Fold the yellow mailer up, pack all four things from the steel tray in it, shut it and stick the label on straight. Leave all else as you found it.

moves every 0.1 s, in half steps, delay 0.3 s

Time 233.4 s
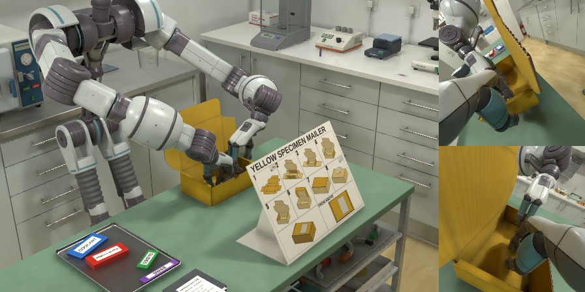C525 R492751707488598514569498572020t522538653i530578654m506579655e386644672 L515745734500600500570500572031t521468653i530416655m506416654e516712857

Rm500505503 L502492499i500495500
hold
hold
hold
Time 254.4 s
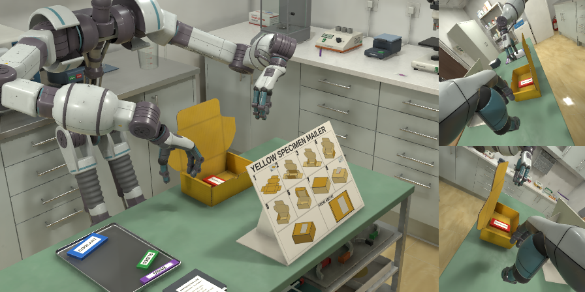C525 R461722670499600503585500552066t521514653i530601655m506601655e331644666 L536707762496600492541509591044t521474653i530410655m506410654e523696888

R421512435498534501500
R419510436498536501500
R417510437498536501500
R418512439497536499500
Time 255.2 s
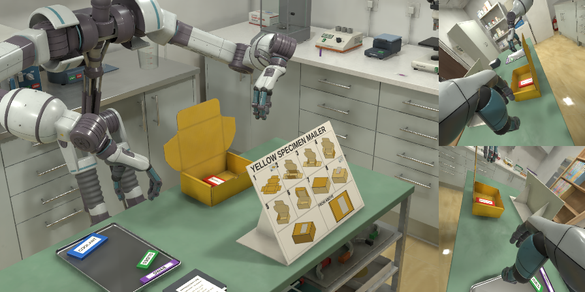C525 R430725644500600502600500510066t521514653i530601655m506601655e299644675 L536707762496600492541509591044t521474653i530410655m506410654e523695888

R437518453498532501500
R441524455498528501500
R444528456498526501500
R444534456498524501500
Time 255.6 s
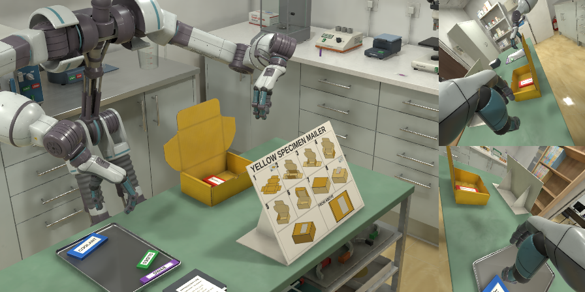C525 R415728634500600501599500484066t521514653i530601655m506601655e288644680 L536707762496600492541509591044t521474653i530410655m506410654e523695888

R444536456498524501500
R448538462500522500500
R456536467499520498500
R467528476498518501500
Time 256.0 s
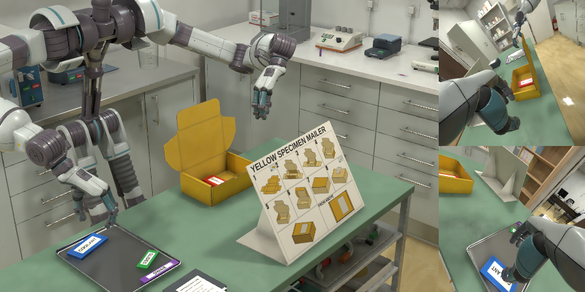C525 R402735623500600500594501465066t521514653i530601655m506601655e283646683 L536707762496600492541509591044t521474653i530410655m506410654e523695888

R480518484498516501500
R493508493
hold
hold
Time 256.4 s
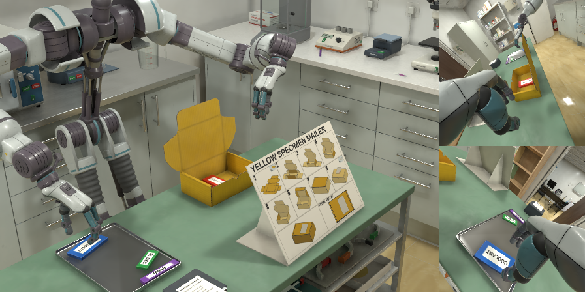C525 R395741618500600500589500454066t521514653i530601655m506601655e281647684 L536707762496600492541509591044t521474653i530410655m506410654e523695888

hold
R500516500e505496497
R500530500e510498493
R500540500e513502491
R500542500
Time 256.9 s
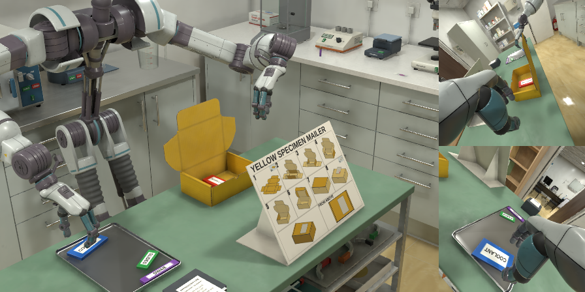C525 R395742618500600500588500452066t521514653i530601655m506601655e281647684 L536707762496600492541509591044t521474653i530410655m506410654e523695888

R500534500
R500524500
R500516500
R500512500
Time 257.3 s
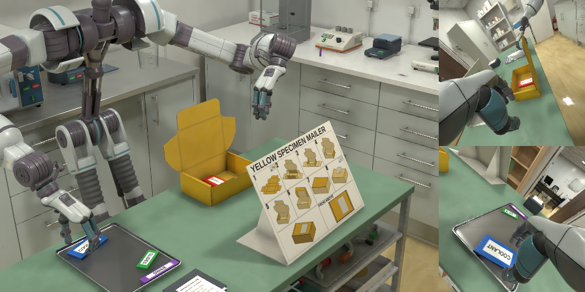C525 R395749618500600500588500452066t521514653i530601655m506601655e283647682 L536707762496600492541509591044t521474653i530410655m506410654e523696888

hold
hold
Rt500503500i500498500m500498500
Rt500506500i500495500m500495500
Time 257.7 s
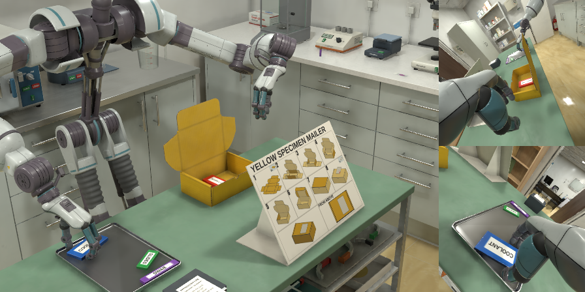C525 R395752618500600500588500452066t521514653i530601655m506600655e284648682 L536707762496600492541509591044t521474653i530410655m506410654e523696888

hold
Ri500495500m500495500
Rt501505500i500495500m500495500
Ri500495500m500495500
Rt501500500i500495500m499500500
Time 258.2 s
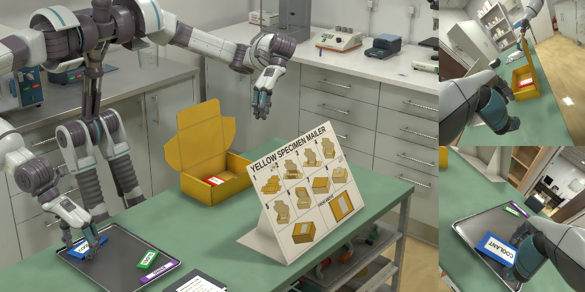C525 R395752618500600500588500452059t521517653i530598655m506596655e284648682 L536707762496600492541509591044t521474653i530410655m506410654e523696888

Ri500495500m500501500
Rt501504500i500498500m500498500
Rt501512499i500495499m500495499
Rt501519497i499490498m500494498
Rt501519497i499489498m500494498
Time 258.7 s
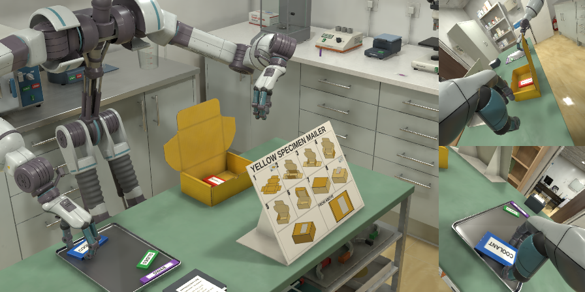C525 R395752618500600500588500452056t521517653i530594655m506594655e284648682 L536707762496600492541509591044t521474653i530410655m506410654e523696888

R500504500t501519497i500488498m500493498
R500500500
R502494499
R503488498
R503476498
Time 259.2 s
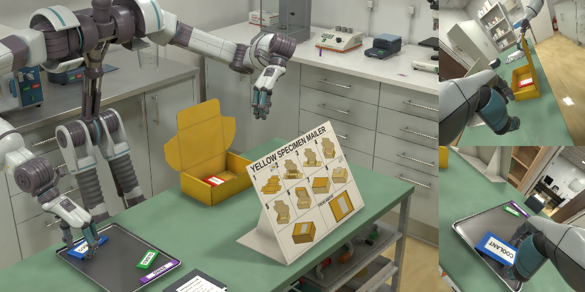C525 R395752618500600500588500452053t521520653i530593654m506593654e284648682 L536707762496600492541509591044t521474653i530410655m506410654e523696888

R504466499
R504462499
R503466498
R502476496
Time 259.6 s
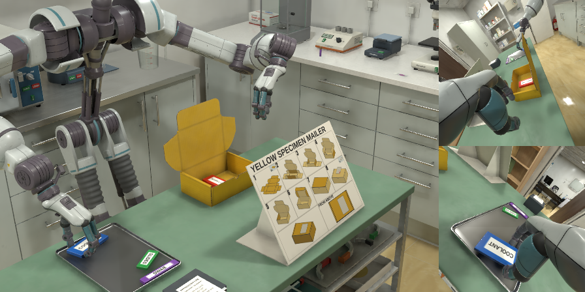C525 R395748617500600500588500452053t521520653i530593654m506593654e283647683 L536707762496600492541509591044t521474653i530410655m506410654e523696888

hold
R500498500
R500500500
hold
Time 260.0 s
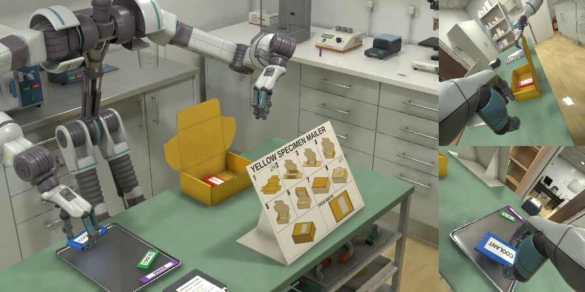C525 R396743617500600500588500452053t521520653i530593654m506593654e282646683 L536707762496600492541509591044t521474653i530410655m506410654e523696888

R501498502
R505494504500496500500
R511488509500490500500
R520478516500484500500
R526470521500482500500
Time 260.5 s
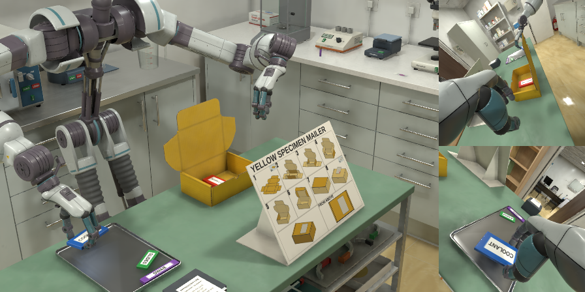C525 R396742617500600500588500452053t521520653i530593654m506593654e282646683 L536707762496600492541509591044t521474653i530410655m506410654e523696888

R535460527500480500500
R539458534502478499500
R544458538502476499500
R547460538501476502500e521488488
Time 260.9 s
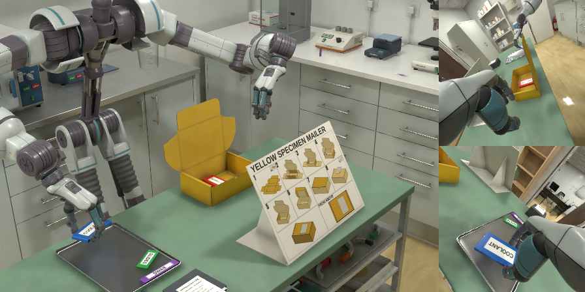C525 R401737621500600499593500463053t521520653i530593654m506593654e283646683 L536707762496600492541509591044t521474653i530410655m506410654e523696888

R551466540501476502500e526486485
R551472540502476499500
R549486542503474501500
R553484539502474499500
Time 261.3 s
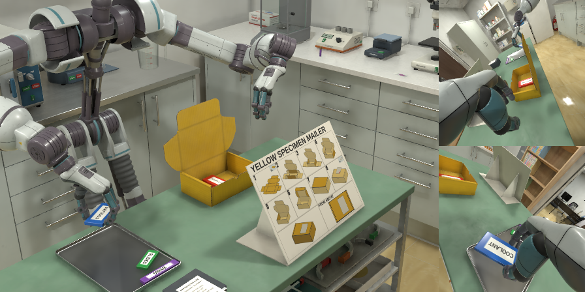C525 R411728629500600499598500479053t521520653i530593654m506593654e287644680 L536707762496600492541509591044t521474653i530410655m506410654e523695888

R558486540503472501500
R562492545503470501500
R570488547503468501500e560494474
R572492550503468501500e565494476
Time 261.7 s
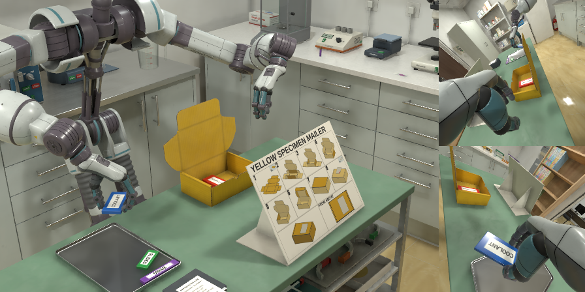C525 R421726637499600500600501498053t521520653i530593654m506593654e294644677 L536707762496600492542508591044t521474653i530410655m506410654e523696888

R575490551503468501500e570496475
R574492554503468501500e571500477
R574494554503468501500e574504477
R577490554502470499500e576502481
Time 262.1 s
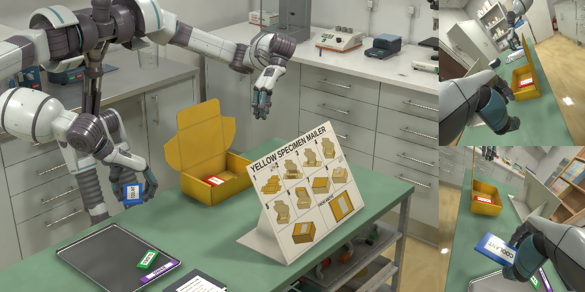C525 R436723647499600501598501520053t521520653i530593654m506593654e307643672 L536707762496600492541509591044t521474653i530410655m506410654e523695888

R575494555502470499500e578502484
R572496558502472499500e578504487
R568496558503474501500e576504488
R564500556501476502500e573506490
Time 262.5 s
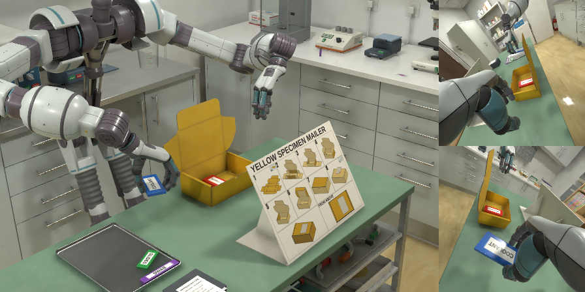C525 R451722658499600502591500541053t521520653i530593654m506593654e323643667 L536707762496600492542508591044t521474653i530410655m506410654e523695888

R560502558500480500500e568506493
R562498560499484498500e563502497
R560502565502488499500e562500499
R561506570502490499500e565502500
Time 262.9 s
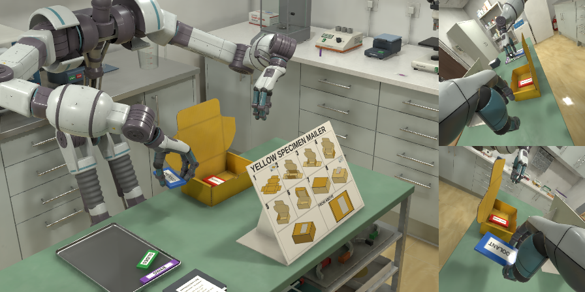C525 R464722670498600502583501556053t521520653i530593654m506593654e337644665 L536707762496600493541508591044t521474653i530410655m506410654e523696888

R563506569499490498500e563502501
R560508568499490498500e564504503
R558508565499490498500e564506506
R554506560499490498500e562504507
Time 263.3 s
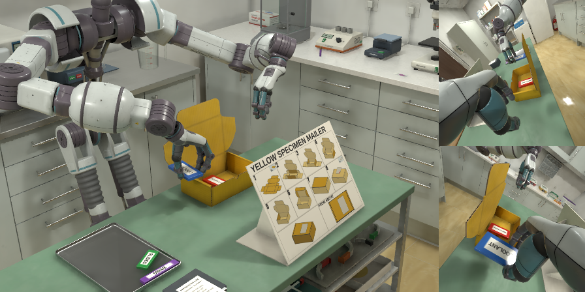C525 R477723683498600502578500563053t521520653i530593654m506593654e350644665 L536707762496600492541508591044t521474653i530410655m506410654e523695888

R550510558499490498500e560506508
R545514554500492500500e558508507
R543510546500492500500e552506509
R536512539499492498500e544508509
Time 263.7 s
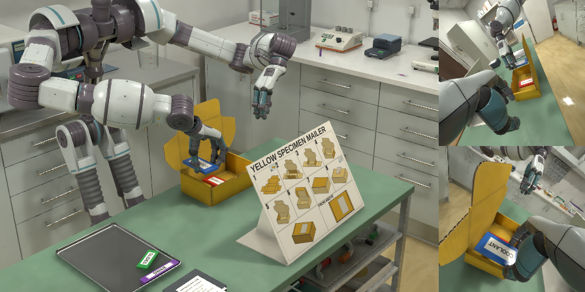C525 R489725697498600501573500569053t521520653i530593654m506593654e363645667 L536707762496600493541508591044t521474653i530410655m506410654e523695888

R529518533e534510508
R524522529e529512507
R522528526e526514507
R520534523499500498500e523514506
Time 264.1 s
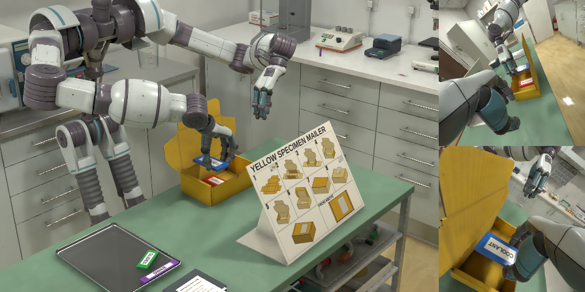C525 R496727704499600501570501572053t521520653i530593654m506593654e372647668 L536707762496600492541508591044t521474653i530410655m506410654e523695888

R516538516
R509536511499500498500
R505536504
R501538502
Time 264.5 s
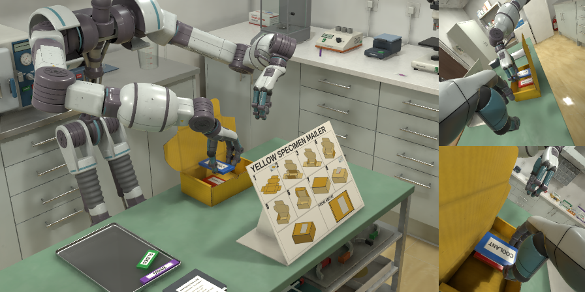C525 R500734709499600500570501572053t521520653i530593654m506593654e378650670 L536707762496600492541509591044t521474653i530410655m506410654e523696888

R500536500
R500532500e504512502
R500526500
R501520502
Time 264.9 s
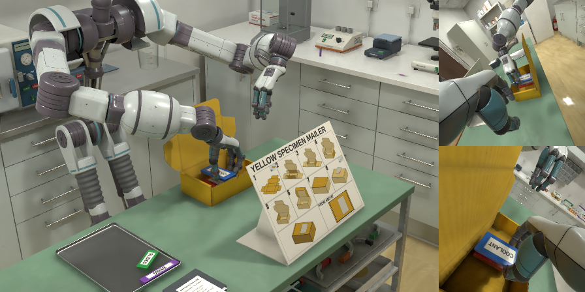C525 R500742709499600500570500572053t521520653i530593654m506593654e379655671 L536707762496600492541509591044t521474653i530410655m506410654e523696888

R498516501
R498510501
R500506500
hold
